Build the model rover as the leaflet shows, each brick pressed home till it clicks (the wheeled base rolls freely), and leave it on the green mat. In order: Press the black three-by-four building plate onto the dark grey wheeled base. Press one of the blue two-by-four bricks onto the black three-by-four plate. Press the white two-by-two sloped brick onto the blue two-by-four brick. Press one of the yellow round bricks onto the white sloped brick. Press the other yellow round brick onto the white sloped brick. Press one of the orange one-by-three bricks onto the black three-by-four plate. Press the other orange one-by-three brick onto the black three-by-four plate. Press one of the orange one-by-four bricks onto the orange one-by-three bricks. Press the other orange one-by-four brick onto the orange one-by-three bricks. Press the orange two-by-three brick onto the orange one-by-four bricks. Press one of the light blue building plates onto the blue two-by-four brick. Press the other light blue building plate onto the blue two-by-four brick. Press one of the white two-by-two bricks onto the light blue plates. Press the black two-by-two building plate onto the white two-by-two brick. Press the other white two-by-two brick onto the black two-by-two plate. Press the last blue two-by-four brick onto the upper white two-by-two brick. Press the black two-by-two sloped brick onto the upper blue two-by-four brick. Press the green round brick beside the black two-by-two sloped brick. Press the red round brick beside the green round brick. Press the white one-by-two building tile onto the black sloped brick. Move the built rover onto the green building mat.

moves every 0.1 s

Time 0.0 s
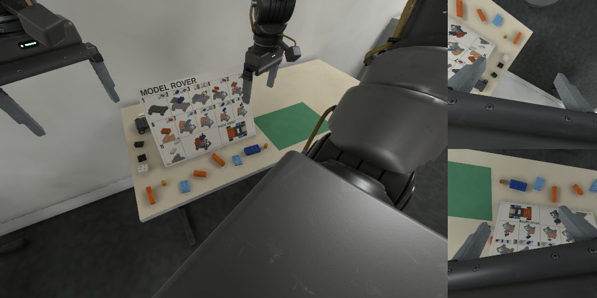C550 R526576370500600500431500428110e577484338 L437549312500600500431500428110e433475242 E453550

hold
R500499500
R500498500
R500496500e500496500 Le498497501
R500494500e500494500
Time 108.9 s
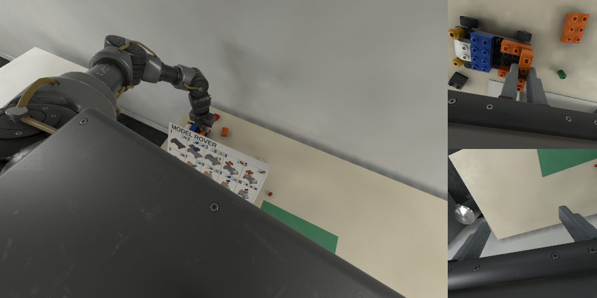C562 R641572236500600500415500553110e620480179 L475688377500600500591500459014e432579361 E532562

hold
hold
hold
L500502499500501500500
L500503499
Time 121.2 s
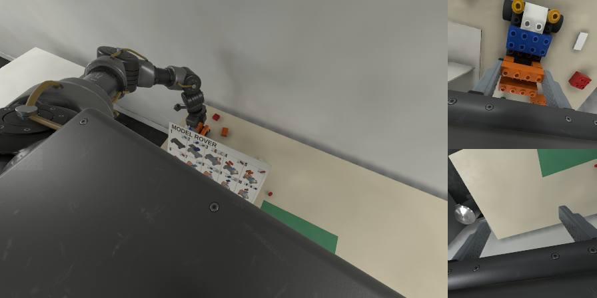C562 R641572236500600500415500553110e620480180 L468690382500600500542500591062e426583358 E532562

L500505500
L499505501
hold
L499504501
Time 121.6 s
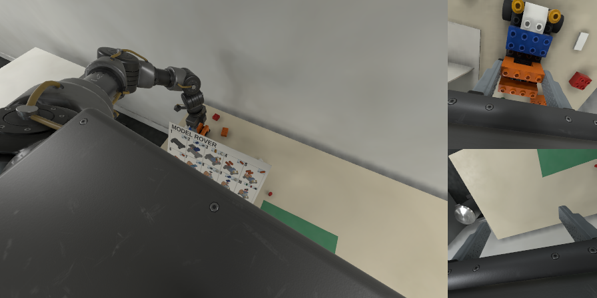C562 R641572236500600500415500553110e620480180 L468691382500600500542500591062e426584358 E532562

hold
hold
hold
hold
L500503500
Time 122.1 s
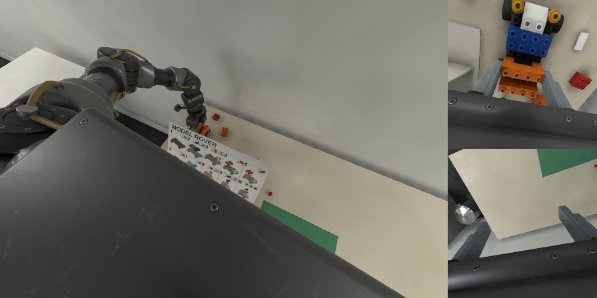C562 R641572236500600500415500553110e620480180 L468691382500600500542500591062e426584358 E532562

L500502500
hold
L499501501500500500515
L499501501500500500507
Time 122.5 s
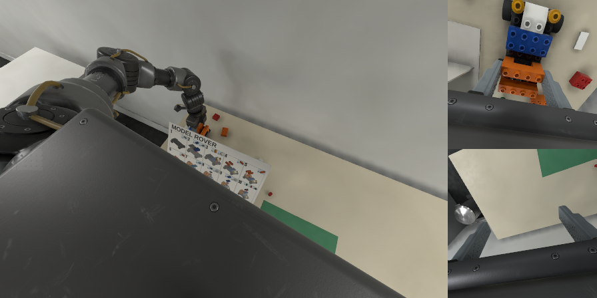C562 R641572236500600500415500553110e620480179 L468690381500600500542500591062e426584357 E532562

hold
L500501500
L500498500
L500486500
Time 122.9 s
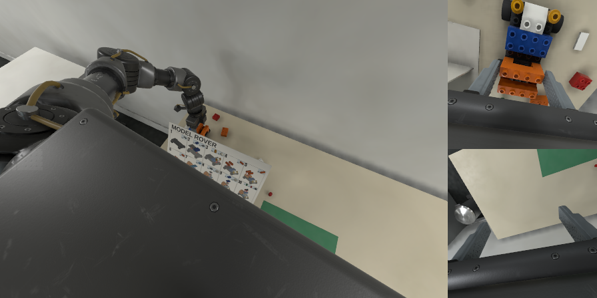C562 R641572235500600500415500553110e620480179 L468691381500600500542500591069e426584357 E532562

L503473501500499500500
L523471503500496500500
L544480505500493500492e534493510
L557501507500491500500
